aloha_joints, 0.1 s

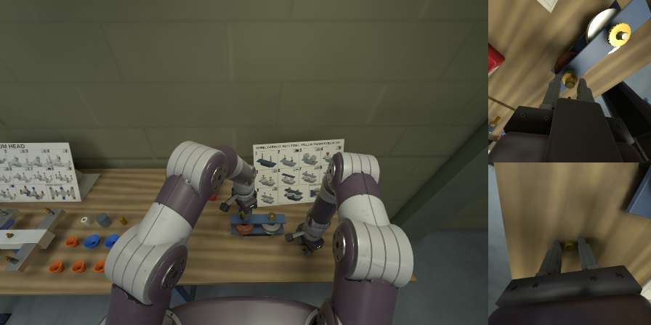R joints 11 40 34 103 -2 3 57, 372 -248 17, 0 0 -100, 91 41 0, 34. L joints -26 38 16 89 0 36 -31, 453 -6 146, 1 -1 -100, -84 -55 0, 34. Torso joints 802. Base. Camera 26 -2 832, 72 -1 -70, -1 -100 0
[-0.460, 0.655, 0.287, 1.560, 0.004, 0.631, -0.534, 0.36, 0.186, 0.694, 0.589, 1.797, -0.037, 0.057, 0.995, 0.36, 0.802, 0.000, 0.000, 0.000]

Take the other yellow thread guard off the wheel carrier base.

[-0.460, 0.662, 0.287, 1.555, 0.004, 0.631, -0.534, 0.00, 0.184, 0.667, 0.583, 1.815, -0.032, 0.071, 0.991, 0.36, 0.802, 0.000, 0.000, 0.000]
